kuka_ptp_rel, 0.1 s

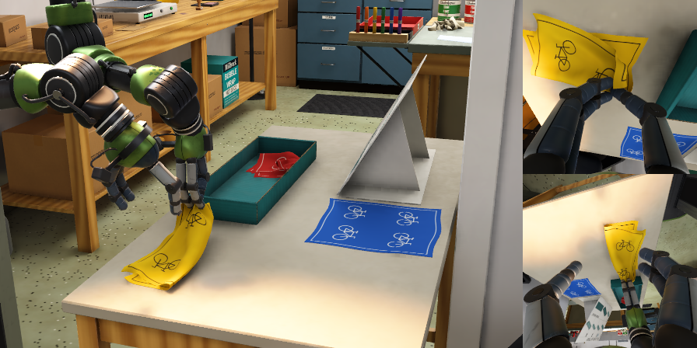R joints -3 -13 113 10 -57 -164, 456 -137 177, 4 34 -94, -99 12 0, 81, tips 0 -49 145, 12 49 147, -12 49 146. L joints -28 0 90 -32 -101 -64, 435 87 92, 8 -11 -99, 1 99 -11, 0, tips 0 9 145, 12 -3 146, -12 -3 147. Torso joints 795. Base. Camera 1006 -1127 621, -32 89 -34, 94 33 -1

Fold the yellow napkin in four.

R: GRIP(80.0)
L: PTP_REL {A1 0.14, A2 -0.15, A3 0.64, A4 0.22, A5 -0.08, A6 -0.30}
